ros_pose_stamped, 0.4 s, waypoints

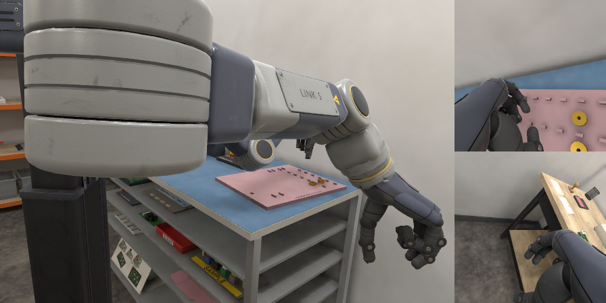R 493 -241 175, 1 0 -100, 100 0 1, 49, tips 15 14 125, 24 79 126, 6 78 125, -10 40 66, -21 40 60. L 551 546 102, 0 -2 -100, -30 -95 2, 12, tips 17 -28 107, 18 -66 108, 6 -44 74, -10 -40 66, -21 -39 59. Base. Camera 251 -658 428, -2 97 -25, 100 3 4
right_pose: {position: {x: 0.4926, y: -0.2406, z: 0.1748}, orientation: {x: 0.707, y: 0.707, z: 0.000, w: 0.003}}
right_gripper: {position: 0.0491}
right_thumb: {thumb_x: 0.0150, thumb_y: 0.0144, thumb_z: 0.1245}
right_index: {index_x: 0.0239, index_y: 0.0787, index_z: 0.1256}
right_middle: {middle_x: 0.0059, middle_y: 0.0784, middle_z: 0.1254}
right_ring: {ring_x: -0.0102, ring_y: 0.0398, ring_z: 0.0665}
right_little: {little_x: -0.0212, little_y: 0.0396, little_z: 0.0597}
left_pose: {position: {x: 0.5509, y: 0.5455, z: 0.1024}, orientation: {x: 0.988, y: -0.152, z: 0.001, w: 0.009}}
left_gripper: {position: 0.0118}
left_thumb: {thumb_x: 0.0171, thumb_y: -0.0283, thumb_z: 0.1066}
left_index: {index_x: 0.0177, index_y: -0.0663, index_z: 0.1077}
left_middle: {middle_x: 0.0062, middle_y: -0.0438, middle_z: 0.0743}
left_ring: {ring_x: -0.0096, ring_y: -0.0404, ring_z: 0.0659}
left_little: {little_x: -0.0213, little_y: -0.0392, little_z: 0.0593}
base: {forward: 0.0000, left: 0.0000, turn_left: 0.000}

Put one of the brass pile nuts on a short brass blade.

right_pose: {position: {x: 0.4927, y: -0.2409, z: 0.1747}, orientation: {x: 0.707, y: 0.707, z: 0.000, w: 0.003}}
right_gripper: {position: 0.0492}
right_thumb: {thumb_x: 0.0151, thumb_y: 0.0142, thumb_z: 0.1245}
right_middle: {middle_x: 0.0058, middle_y: 0.0775, middle_z: 0.1254}
right_ring: {ring_x: -0.0103, ring_y: 0.0399, ring_z: 0.0664}
right_little: {little_x: -0.0217, little_y: 0.0396, little_z: 0.0591}
left_pose: {position: {x: 0.5892, y: 0.5173, z: 0.0770}, orientation: {x: 0.992, y: -0.123, z: -0.002, w: -0.001}}
left_gripper: {position: 0.0119}
left_thumb: {thumb_x: 0.0170, thumb_y: -0.0282, thumb_z: 0.1066}
left_middle: {middle_x: 0.0062, middle_y: -0.0439, middle_z: 0.0745}
left_ring: {ring_x: -0.0096, ring_y: -0.0404, ring_z: 0.0660}
left_little: {little_x: -0.0211, little_y: -0.0386, little_z: 0.0588}
base: {forward: 0.0000, left: -0.0001, turn_left: 0.000}
